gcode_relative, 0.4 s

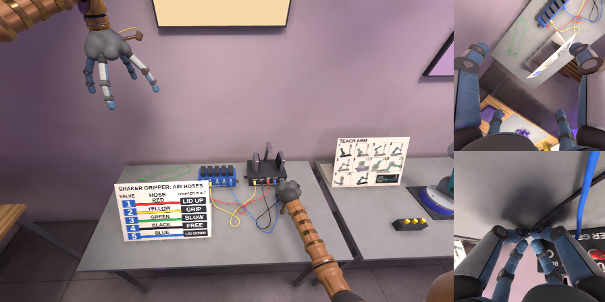R 759 -382 25, 64 -29 -71, 75 44 50, 16, tips 0 -17 179, 18 1 179, 0 18 178, -18 0 179. L 765 336 658, 0 0 -100, 0 -100 0, 195, tips 0 110 179, 110 0 179, 0 -110 179, -110 0 179. Base. Camera 120 -2 963, 72 -3 -70, -4 -100 0

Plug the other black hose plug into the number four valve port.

T1 G91 G1 X-9.6 Y-11.1 Z0.8 A0.0 B0.1 C-6.5 S18.2
T1 M100 (thumb) 0.0 -0.9 0.8
